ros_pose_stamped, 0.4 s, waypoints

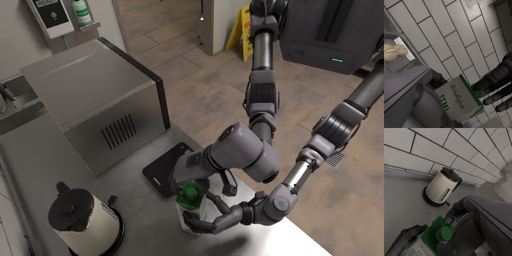R 677 -173 241, 1 0 -100, 38 -92 0, 40, tips 14 19 124, 23 73 125, 5 74 125, -13 74 122, -34 74 109. L 677 -164 169, -2 -99 14, -100 2 0, 62, tips 15 -7 124, 24 -84 125, 5 -85 125, -14 -85 122, -35 -82 109. Base. Camera 912 -1 812, -56 -37 -74, -50 87 -5
right_pose: {position: {x: 0.6768, y: -0.1726, z: 0.2407}, orientation: {x: 0.981, y: 0.194, z: 0.003, w: 0.002}}
right_gripper: {position: 0.0395}
right_thumb: {thumb_x: 0.0145, thumb_y: 0.0192, thumb_z: 0.1243}
right_index: {index_x: 0.0229, index_y: 0.0735, index_z: 0.1251}
right_middle: {middle_x: 0.0050, middle_y: 0.0740, middle_z: 0.1253}
right_ring: {ring_x: -0.0132, ring_y: 0.0744, ring_z: 0.1220}
right_little: {little_x: -0.0338, little_y: 0.0743, little_z: 0.1093}
left_pose: {position: {x: 0.6769, y: -0.1644, z: 0.1691}, orientation: {x: 0.460, y: -0.469, z: 0.529, w: 0.537}}
left_gripper: {position: 0.0619}
left_thumb: {thumb_x: 0.0152, thumb_y: -0.0072, thumb_z: 0.1244}
left_index: {index_x: 0.0238, index_y: -0.0837, index_z: 0.1254}
left_middle: {middle_x: 0.0050, middle_y: -0.0847, middle_z: 0.1253}
left_ring: {ring_x: -0.0142, ring_y: -0.0847, ring_z: 0.1216}
left_little: {little_x: -0.0355, little_y: -0.0824, little_z: 0.1092}
base: {forward: 0.0000, left: 0.0000, turn_left: 0.000}

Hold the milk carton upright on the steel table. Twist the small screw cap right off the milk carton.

right_pose: {position: {x: 0.6776, y: -0.1718, z: 0.2406}, orientation: {x: 0.981, y: 0.196, z: 0.002, w: 0.001}}
right_gripper: {position: 0.0285}
right_thumb: {thumb_x: 0.0145, thumb_y: 0.0262, thumb_z: 0.1243}
right_index: {index_x: 0.0219, index_y: 0.0675, index_z: 0.1250}
right_middle: {middle_x: 0.0050, middle_y: 0.0670, middle_z: 0.1253}
right_ring: {ring_x: -0.0122, ring_y: 0.0664, ring_z: 0.1220}
right_little: {little_x: -0.0328, little_y: 0.0673, little_z: 0.1093}
left_pose: {position: {x: 0.6774, y: -0.1644, z: 0.1690}, orientation: {x: 0.462, y: -0.468, z: 0.528, w: 0.538}}
left_gripper: {position: 0.0469}
left_thumb: {thumb_x: 0.0181, thumb_y: -0.0522, thumb_z: 0.1136}
left_index: {index_x: 0.0218, index_y: -0.0577, index_z: 0.1204}
left_middle: {middle_x: 0.0050, middle_y: -0.0689, middle_z: 0.1222}
left_ring: {ring_x: -0.0142, ring_y: -0.0772, ring_z: 0.1214}
left_little: {little_x: -0.0375, little_y: -0.0774, little_z: 0.1098}
